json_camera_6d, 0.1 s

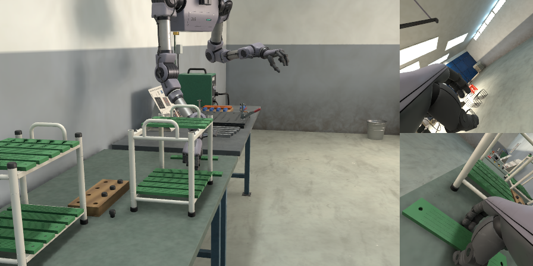R -16 163 1794, 0 98 20, -19 20 -96, 51, tips 14 13 124, 23 79 125, 5 79 126, -11 40 66, -27 38 60. L 428 -347 2174, 42 86 -31, -42 48 77, 43, tips 15 -18 124, 23 -76 126, 5 -75 126, -11 -40 66, -27 -38 60. Base. Camera 556, 0 -98 -21
{"right": {"position": [-0.016, 0.163, 1.794], "rotation": [0.981, 0.041, -0.190, -0.195, 0.200, -0.960], "gripper": 0.051, "thumb": [0.014, 0.013, 0.124], "index": [0.023, 0.079, 0.125], "middle": [0.005, 0.079, 0.126], "ring": [-0.011, 0.040, 0.066], "little": [-0.027, 0.038, 0.060]}, "left": {"position": [0.428, -0.347, 2.174], "rotation": [-0.806, 0.192, -0.560, -0.420, 0.481, 0.770], "gripper": 0.043, "thumb": [0.015, -0.018, 0.124], "index": [0.023, -0.076, 0.126], "middle": [0.005, -0.075, 0.126], "ring": [-0.011, -0.040, 0.066], "little": [-0.027, -0.038, 0.060]}, "base": [0.000, 0.000, 0.000]}

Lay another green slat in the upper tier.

{"right": {"position": [-0.016, 0.165, 1.796], "rotation": [0.981, 0.041, -0.191, -0.195, 0.201, -0.960], "gripper": 0.049, "thumb": [0.015, 0.015, 0.124], "index": [0.023, 0.078, 0.125], "middle": [0.005, 0.077, 0.126], "ring": [-0.011, 0.040, 0.066], "little": [-0.027, 0.038, 0.060]}, "left": {"position": [0.428, -0.346, 2.174], "rotation": [-0.806, 0.192, -0.560, -0.420, 0.480, 0.770], "gripper": 0.043, "thumb": [0.015, -0.018, 0.124], "index": [0.023, -0.076, 0.126], "middle": [0.005, -0.075, 0.126], "ring": [-0.012, -0.040, 0.065], "little": [-0.027, -0.038, 0.059]}, "base": [0.000, 0.000, 0.000]}
